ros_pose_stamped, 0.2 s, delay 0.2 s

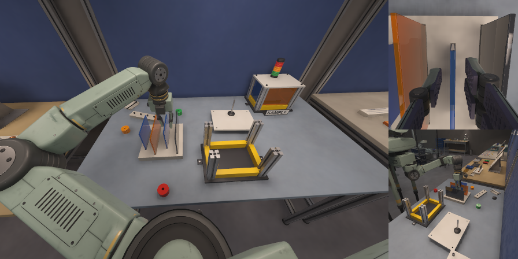R 697 -17 105, 14 -3 -99, -21 -98 0, 28. Base. Camera 235 -22 499, 69 -19 -70, -27 -96 0
pose: {position: {x: 0.6970, y: -0.0168, z: 0.1053}, orientation: {x: 0.992, y: -0.106, z: 0.070, w: 0.006}}
gripper: {position: 0.0276}
base: {forward: 0.0000, left: 0.0000, turn_left: 0.000}

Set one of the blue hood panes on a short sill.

pose: {position: {x: 0.6970, y: -0.0169, z: 0.1052}, orientation: {x: 0.992, y: -0.106, z: 0.070, w: 0.007}}
gripper: {position: 0.0000}
